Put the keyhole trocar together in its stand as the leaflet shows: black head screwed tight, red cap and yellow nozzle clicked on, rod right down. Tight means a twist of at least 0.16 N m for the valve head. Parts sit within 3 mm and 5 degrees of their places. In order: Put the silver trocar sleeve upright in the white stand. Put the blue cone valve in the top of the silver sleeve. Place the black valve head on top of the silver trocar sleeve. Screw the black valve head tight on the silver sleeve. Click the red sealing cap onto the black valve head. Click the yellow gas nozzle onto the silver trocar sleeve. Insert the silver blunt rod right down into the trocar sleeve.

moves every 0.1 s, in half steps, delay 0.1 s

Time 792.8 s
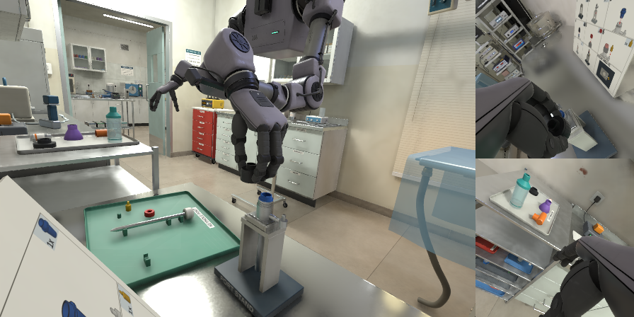C514 R412521545500600500418500443096t515488623i526605624m505606625r484606622l460602603e473455628 L506530345499600499434500575026t515474624i522432625m505434625r488457556l472460551e544496426

L528508466501470497500
L515510484
L505502496500496500500
hold
L500500500
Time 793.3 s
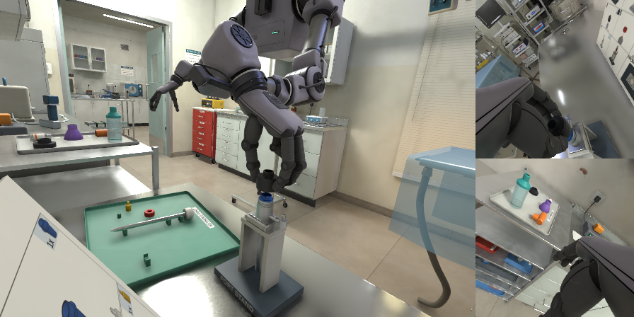C514 R412521545500600500418500443096t515488623i526605624m505606625r484606622l460602603e473455628 L511530339500600500421500561026t515474624i522432625m505434625r488457556l472460551e542491418

L498502501
L496506501
L497512503497500499500
L499516503
L501516502
L500512500
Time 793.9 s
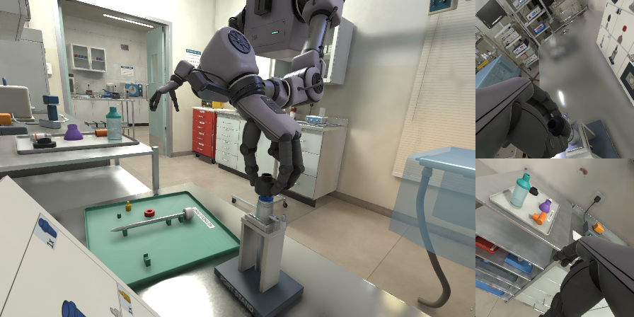C514 R412521545500600500418500443096t515488623i526605624m505606625r484606622l460602603e473455628 L510533339501600499421501561026t515474624i522432625m505434625r488457556l472460551e541492419

L499512498
L502512499
L503510501
hold
Li498523492m500520492
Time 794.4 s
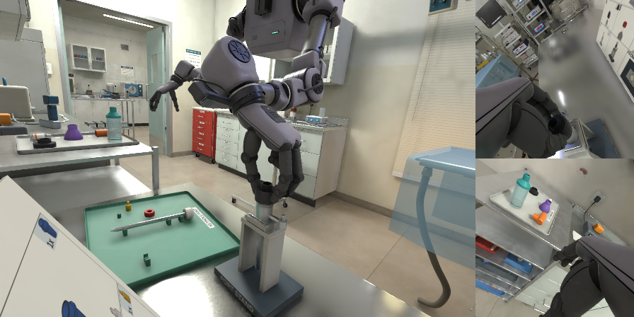C514 R412521545500600500418500443096t515488623i526605624m505606625r484606622l460602603e473455628 L511536339501600499421502561020t515470623i522434625m505436625r488457556l472460551e541492420

hold
hold
L496504501501528502500t507463483
L496504501501558502500
L498506501503582501500
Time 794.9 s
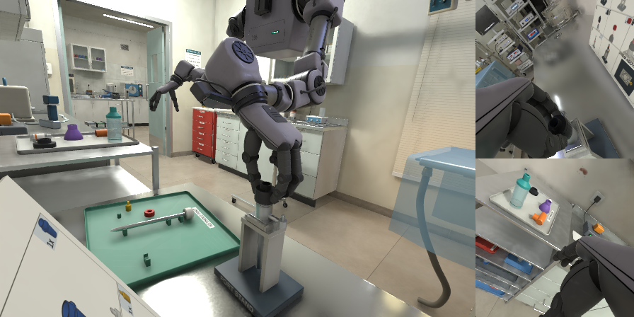C514 R412521545500600500418500443096t515488623i526605624m505606625r484606622l460602603e473455628 L511536339501600498430502571022t516471624i522433626m505436625r488457556l472460551e544493421

L497504499503602501500
L498504501501610502500
L499506503501612502500
L499506503501612502500
L497504503501614502500
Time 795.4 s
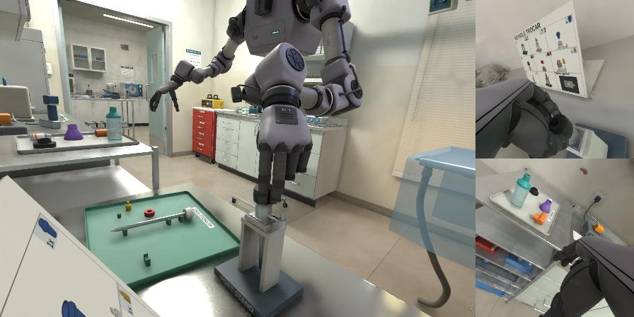C514 R412521545500600500418500443096t515488623i526605624m505606625r484606622l460602603e473455628 L511536338501600499517501598023t517472624i522432626m505436626r488457556l472460551e570495422

L497504503501610502500t503461482i498526490m500518491
L497504503503606503500
L499506503503604503500
L499504503503600501500
L499504503503602501500
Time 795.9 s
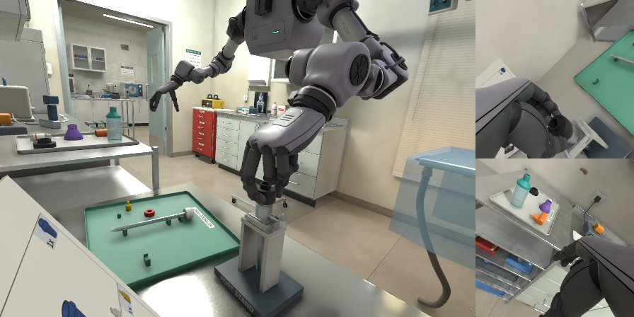C514 R412521545500600500418500443096t515488623i526605624m505606625r484606622l460602603e473455628 L511536338500600500592500539024t514474624i522433626m505436625r488457556l472460551e587482409

L498502501503604501500t507459481i498524491
L499500503503596501500
L497500503502582499500
L499500503500554500500
L499500503500526500500
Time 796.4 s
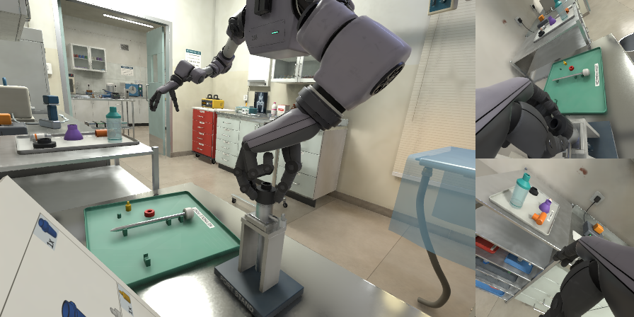C514 R412521545500600500417500443096t515488623i526605624m505606625r484606622l460602603e473456628 L510536338499600500591501458024t515474624i522432626m505437625r488457556l472460551e568475397

hold
L501500502501500497500
hold
hold
L500502500t503476493i499514496m500510496
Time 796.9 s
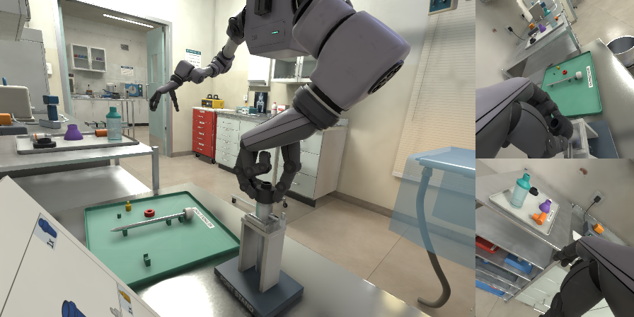C514 R412521545500600500418500443096t515488623i526605624m505606625r484606622l460602603e473455628 L511536338500600501588501452024t515474624i522432626m505436625r488457556l472460551e563474395

Lt500498500i500501500m500501500
Lt500501500i500499500m500499500
hold
Lt500499500i500499500m500499500
Lt500500499i500499500m500499500
Lt500503499i500496500m500496500
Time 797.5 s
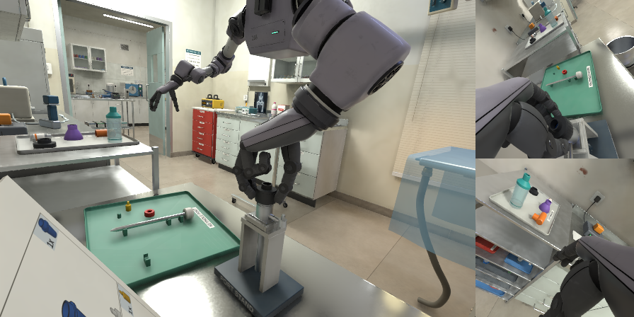C514 R412521545500600500418500443096t515488623i526605624m505606625r484606622l460602603e473455628 L510536338500600501588501452030t515477625i522430626m505434626r488457556l472460551e563474395

Lt500506499i501493499m500491499r500502504l500502504
Lt501508499i501491499m500488499r500501505l500501504
Lt500505500i501494500m500492500r500501505l500501505
Li500498500r500501505l500501505
Lt500500501i500501500r500501504
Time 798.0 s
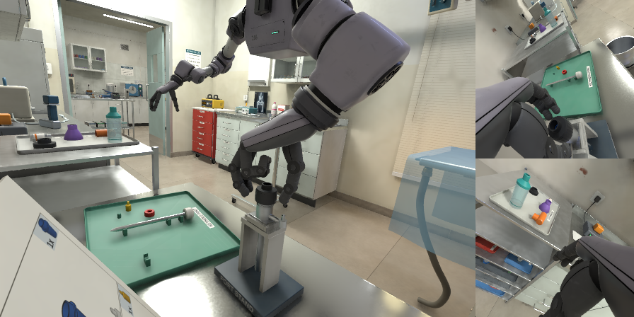C514 R412521545500600500418500443096t515488623i526605624m505606625r484606622l460602603e473455628 L511536339500600501588501452048t515485624i523421625m505422625r488458561l473461556e563474395

L500500500500488500500r500501504l500501503
L503498501497462499500
L506500504497436499500
L504502505500414500500
L499502503500402500500
